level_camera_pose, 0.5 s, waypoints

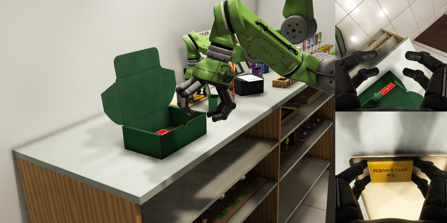R 94 479 1638, 0 100 0, -60 0 -80, 85, tips 18 -51 147, 18 49 146, -18 49 146, -18 -51 146. L 59 309 878, -33 94 -9, -91 -34 -24, 47, tips 18 31 131, 18 -31 130, -18 -31 131, -18 31 131. Base. Camera 1297, -2 31 95, 100 7 0
R524620660500600500440500420085t500500500i500500500m500500500r500500500 L515577469467594491409466476047t500500500i500500500m500500500r500500500 B500500500

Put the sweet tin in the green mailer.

R524617660500600500440500420065t500520499i500469497m500469497r500531497
